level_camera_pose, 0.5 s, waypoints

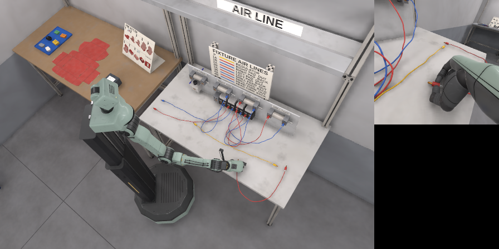R 79 1927 769, 12 90 42, 96 0 -26, 1, tips 23 40 128, 25 68 131, 8 52 80, -13 49 72. Base. Camera 1925, -13 86 50, 99 15 0
R520982442512590542596500474001t500500500i500500500m500500500r500500500 B500500500

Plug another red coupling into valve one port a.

R520980442512590542596500474000t501509497i501491496m500502496r500502496
